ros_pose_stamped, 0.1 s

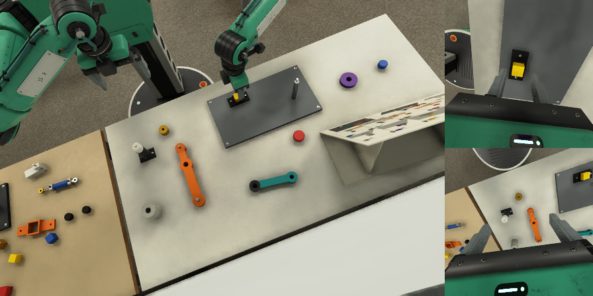R 418 73 318, 0 0 -100, 0 100 0, 110. L 395 364 81, 1 0 -100, 99 13 1, 44. Camera 899 310 891, -36 -5 -93, 23 96 -14
right_pose: {position: {x: 0.4180, y: 0.0735, z: 0.3184}, orientation: {x: 0.000, y: -1.000, z: 0.001, w: 0.001}}
right_gripper: {position: 0.1100}
left_pose: {position: {x: 0.3945, y: 0.3641, z: 0.0808}, orientation: {x: 0.661, y: 0.750, z: 0.002, w: 0.002}}
left_gripper: {position: 0.0438}

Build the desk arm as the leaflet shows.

right_pose: {position: {x: 0.4179, y: 0.0736, z: 0.3184}, orientation: {x: 0.000, y: -1.000, z: 0.000, w: 0.001}}
left_pose: {position: {x: 0.3958, y: 0.3812, z: 0.1122}, orientation: {x: 0.668, y: 0.744, z: 0.009, w: -0.005}}
left_gripper: {position: 0.0484}
